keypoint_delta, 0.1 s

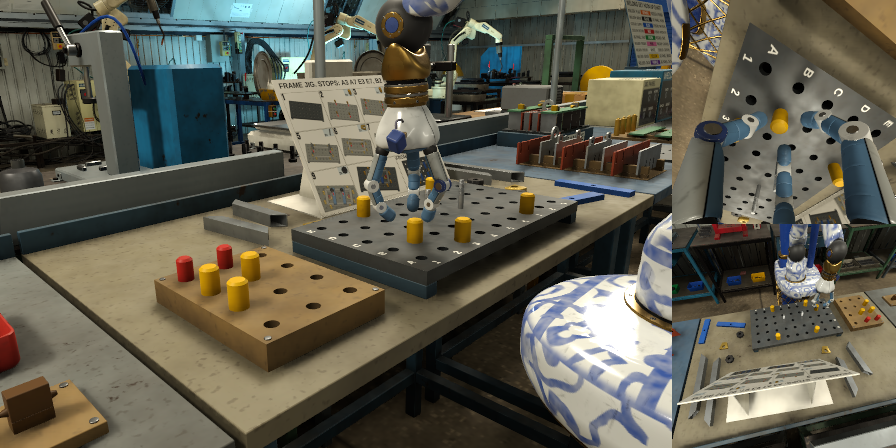R 103 206 744, 5 100 3, -69 2 72, 45, tips 0 -30 147, 26 15 146, -26 15 147. Base. Camera 298, -1 29 96, 100 2 0

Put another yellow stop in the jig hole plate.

R474484479504500497497501504t500500500i500500500m500500500
